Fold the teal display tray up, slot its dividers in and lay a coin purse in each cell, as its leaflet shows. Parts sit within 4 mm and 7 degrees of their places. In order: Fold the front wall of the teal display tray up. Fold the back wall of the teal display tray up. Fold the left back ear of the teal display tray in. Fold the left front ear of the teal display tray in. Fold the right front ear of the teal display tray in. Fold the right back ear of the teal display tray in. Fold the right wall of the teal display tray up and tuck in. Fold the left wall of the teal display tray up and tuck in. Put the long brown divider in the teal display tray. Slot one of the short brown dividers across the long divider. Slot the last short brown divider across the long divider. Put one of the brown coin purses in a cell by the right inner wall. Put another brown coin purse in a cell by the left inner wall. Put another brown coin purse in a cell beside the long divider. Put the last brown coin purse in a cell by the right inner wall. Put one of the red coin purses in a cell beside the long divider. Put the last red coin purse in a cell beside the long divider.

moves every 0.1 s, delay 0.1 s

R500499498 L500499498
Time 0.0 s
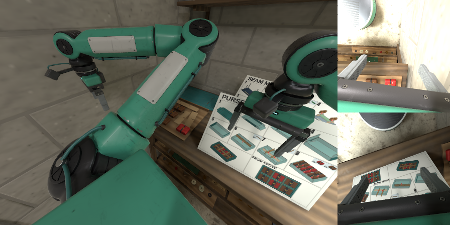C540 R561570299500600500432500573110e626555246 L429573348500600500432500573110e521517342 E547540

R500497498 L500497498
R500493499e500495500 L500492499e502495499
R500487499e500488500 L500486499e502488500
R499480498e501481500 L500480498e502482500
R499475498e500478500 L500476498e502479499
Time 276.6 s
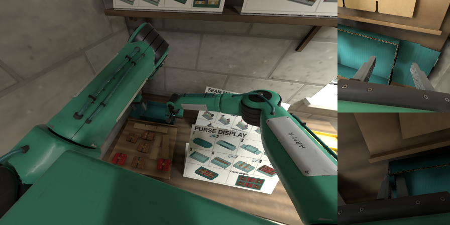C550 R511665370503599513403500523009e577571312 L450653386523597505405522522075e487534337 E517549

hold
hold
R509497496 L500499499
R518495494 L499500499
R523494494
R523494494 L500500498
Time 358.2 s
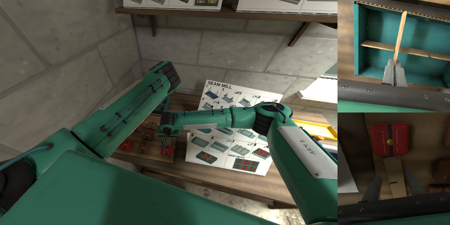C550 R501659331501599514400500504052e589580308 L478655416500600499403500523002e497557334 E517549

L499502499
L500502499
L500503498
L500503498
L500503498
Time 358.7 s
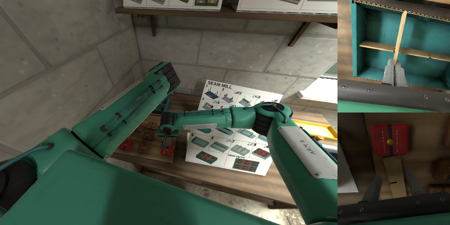C550 R501659331501599514400500504052e589580308 L478657416500600499403500523002e497558335 E517549

L501503499
L501503499
L500503499
L500503499
L500503498
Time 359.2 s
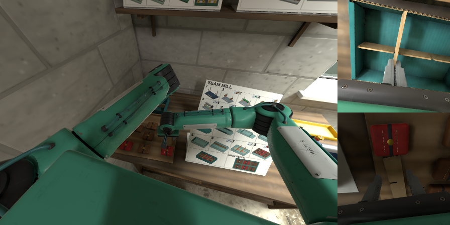C550 R501659331501599514400500504052e589580308 L478659416500600499403500523002e496560335 E517549

L500503498
L500503498
L500503499
L500502499
hold
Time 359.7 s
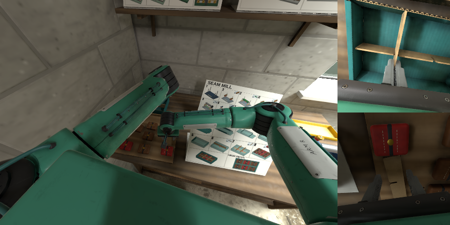C550 R501659331501599514400500504052e589580308 L478661416500600499403500523002e496562335 E517549

hold
R500499499
hold
L500500498
L500502499
L500504499
L500504499
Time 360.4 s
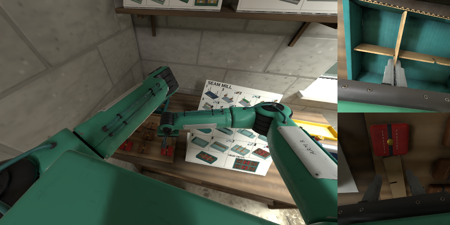C550 R501659332501599514400500504052e589580308 L478663416500600499403500523002e495563335 E517549

L500504498
L500503498
L500503499
L501502499
L500502499
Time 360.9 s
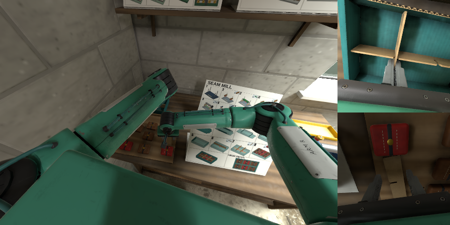C550 R501659332501599514400500504052e589580308 L478665416500600499403500523002e495564336 E517549

L500502499
L500504498
L500505498
R500500500
hold
hold
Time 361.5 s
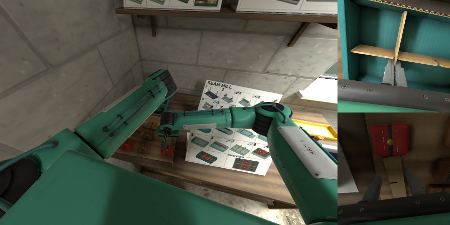C550 R501659332501599514400500504052e589580308 L478666416499600499403500523002e494565337 E517549

hold
L500502498
L500500498
L500499498
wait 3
R500502499 L500490499500500500524
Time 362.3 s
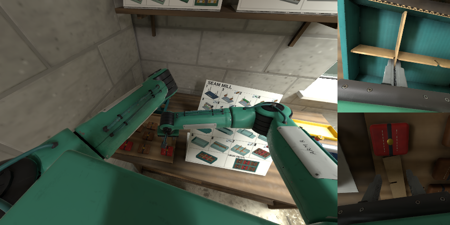C550 R501659332501599514400500504052e589580308 L478665416500600499403500523002e495565336 E517549

R500504499500499500500 L500481499e499489501
R500505498 L501476499
R500505498 L501476498
R500505498 L500476499
R500506498 L499477497500500499500
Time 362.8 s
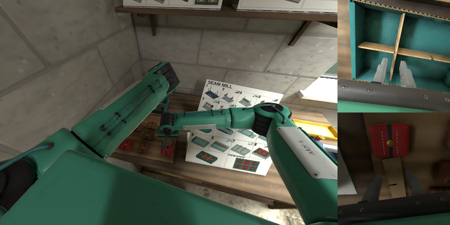C550 R501660331501599514400500503052e589581308 L478656416500600499403500523026e496558335 E517549

R500505499 L498478487499500495500
R500504499 L498479476498500491500
R500503498 L497478470498500489500
R500503498 L496478468498500488500
R500503499 L496479469497500488500e493469498
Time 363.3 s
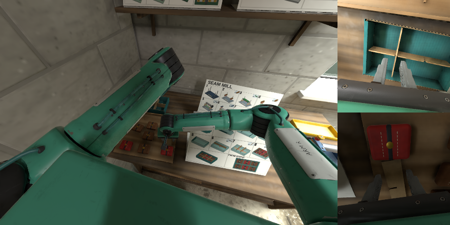C550 R501663331501599514400500503052e588583307 L477646408511599497403511523026e499545332 E517549

R500503499 L495480470497500489500
R500503499 L495480470497501489500
R500503499 L496480468497501488500
L497481466497500488500
R500501499 L498483464497500488500
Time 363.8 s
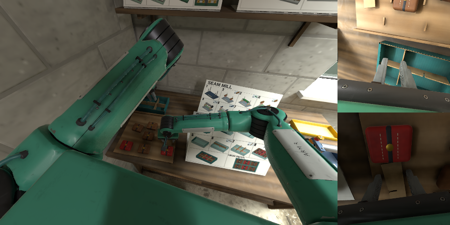C550 R501666331501599514400500503052e588584307 L475636392531595493408532522026e496529330 E517549

L497483462497500488500
R501501499 L498483462497500488500e486478499
R501501499 L498484463497500489500
L498484462496500489500
R500501499 L497484462496501489500
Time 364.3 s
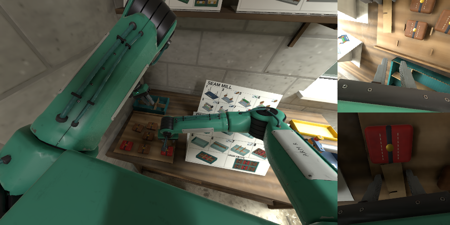C550 R501667332501599514400500503052e588585307 L474628373551585489417552520026e490517327 E517549

R500501499 L497485465497501489500
L498490478498500493500
L499496491499500497500
R501500498500499500500
hold
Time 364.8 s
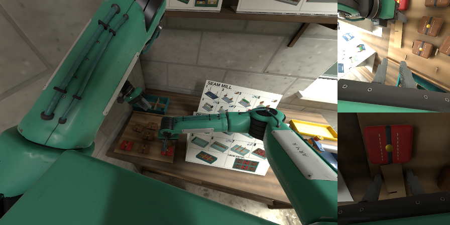C550 R501667332501599514400500503052e588586307 L473622360563577486426564518026e485511327 E517549

hold
R501500499500500500483
hold
hold
L501499499
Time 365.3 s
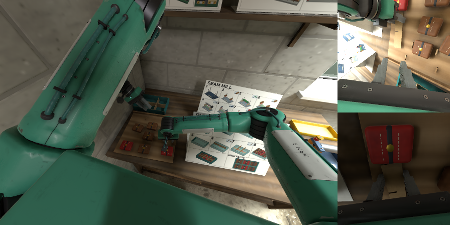C550 R501667332500599514400500502039e588586307 L472623360563577485426564518026e485511327 E517549

hold
R500500499500500500495
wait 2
R500495500
R500489501
R501485501
R501485501
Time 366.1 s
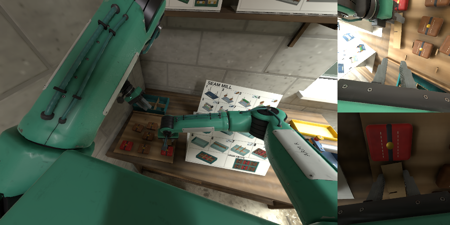C550 R501665332500599514400500502039e588585307 L473623360563577485426564518026e485511327 E517549

R501485502e501490502
R499485502500501501500
R490481502501502506500
R481477502501504512500
R476473503501505515500
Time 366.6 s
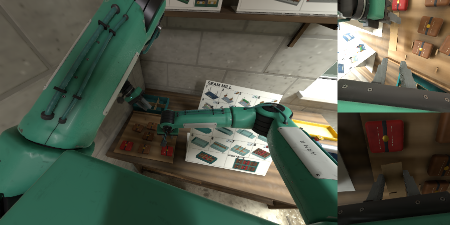C550 R499656333495599514400494504039e590581308 L473623360563577485426564518026e485511327 E517549

R475472503501506516500e506502498
R475473503502505516500
R477474504502505516500
R482479505501504515500
R487484505501502515500
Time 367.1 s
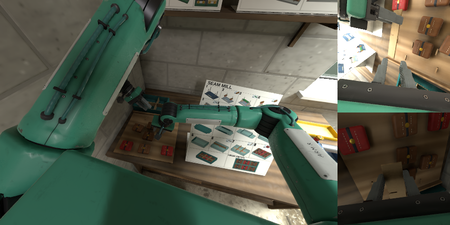C550 R486643336469593518407467513039e593582306 L473622360563577485426564518026e485510327 E517549

R489487506502502515500
R490488506502502515500
R489488506502501515500e510513492
R490487506502501515500
R490486506501502515500
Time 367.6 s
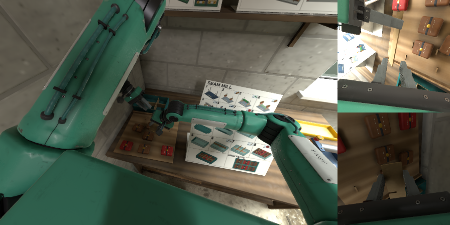C550 R480636340446582522419443515039e598589303 L472622360563577485426564518026e485511327 E517549

R490486506501502515500
R490486506502501514500
R491487506502501513500
R495492503501501509500
hold
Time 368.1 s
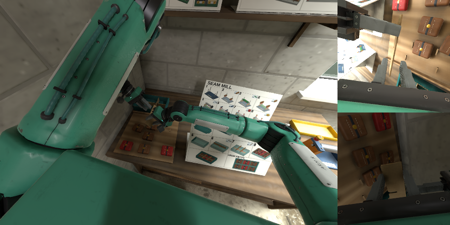C550 R475629343429565525436425515039e601596298 L472622360563577485426564518026e485511327 E517549

R500499499
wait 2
R500499498
R498496498
R494492499
R490489500
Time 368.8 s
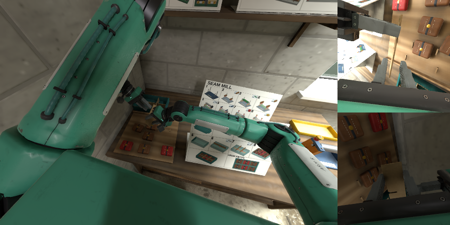C550 R474628344428564525437424515039e601598298 L472622360563577486426564518026e485511327 E517549

R489488500
R489488500e491492508
R490488500 Le497500501
R492490500
hold
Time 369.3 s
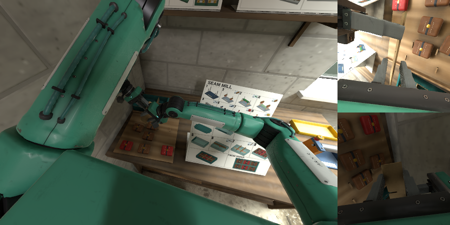C550 R468623344428564525437424515039e597594301 L473622360563577486426564518026e485510327 E517549

R500498499
hold
hold
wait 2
R500499498
hold
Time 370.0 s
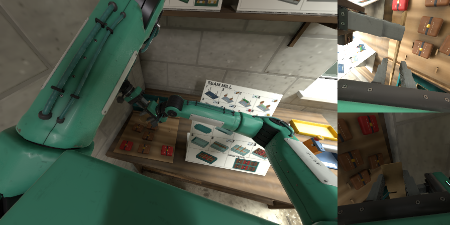C550 R468622344428564525437424515039e596593302 L473622360563577486426564518026e484510327 E517549

R501499498
hold
hold
R500499498 L500499499500500500474
hold
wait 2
